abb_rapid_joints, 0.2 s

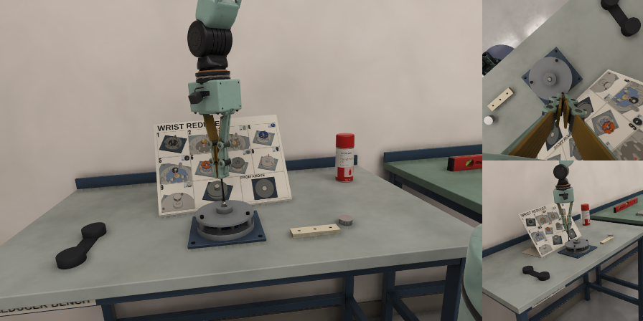R joints 55 33 114 0 33 84, 424 -559 147, 0 0 -100, 67 -75 0, 4. Torso joints 153. Base. Camera 428 221 367, -8 -97 -25, -99 9 -6
MoveAbsJ [54.7,32.6,114.2,-0.5,33.0,84.0], vmax, fine, tool0;
g_MoveTo 3.6;
Set_torso [153.3];
Set_base [0.0,0.0,0.0];

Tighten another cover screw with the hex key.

MoveAbsJ [54.7,32.8,114.1,-0.5,33.0,104.0], vmax, fine, tool0;
g_MoveTo 0.0;
Set_base [-0.2,0.0,0.0];
